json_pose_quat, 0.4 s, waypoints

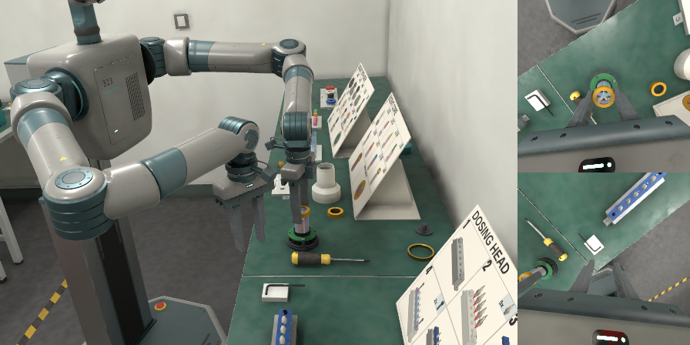R 561 -206 168, 0 0 -100, -55 -84 0, 44. L 600 49 93, 0 0 -100, 9 100 0, 46. Base. Camera 963 -1026 780, -37 82 -44, 93 37 -9
{"right": {"position": [0.561, -0.206, 0.168], "rotation": [0.002, -0.958, 0.287, -0.001], "gripper": 0.044}, "left": {"position": [0.600, 0.049, 0.093], "rotation": [0.000, -0.045, -0.999, 0.002], "gripper": 0.046}, "base": [0.000, 0.000, 0.000]}

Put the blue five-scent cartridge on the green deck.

{"right": {"position": [0.562, -0.206, 0.168], "rotation": [0.001, -0.959, 0.283, -0.003]}, "left": {"position": [0.602, 0.050, 0.091], "rotation": [0.001, -0.044, -0.999, -0.002], "gripper": 0.066}, "base": [0.000, 0.001, 0.000]}
